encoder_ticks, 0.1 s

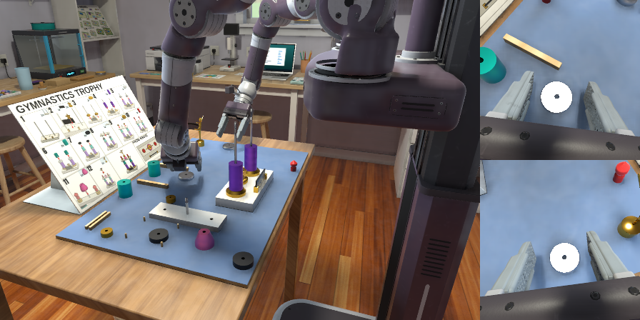R joints 34 86 2 72 52 55 22, 459 -288 60, 14 69 -71, 98 -19 1, 68. L joints -10 69 35 64 107 40 17, 495 -26 49, 23 -67 -71, -94 -33 0, 68. Torso joints 805. Base. Camera 41 790 471, 30 -86 -40, -94 -33 0
2440,3025,2066,2871,2638,2673,2300,68,1937,2831,2445,2774,3262,2505,2239,68,805,0,0,2048

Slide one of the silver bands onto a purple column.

2440,3025,2066,2871,2638,2673,2300,68,1937,2857,2441,2754,3264,2505,2236,68,805,0,0,2048
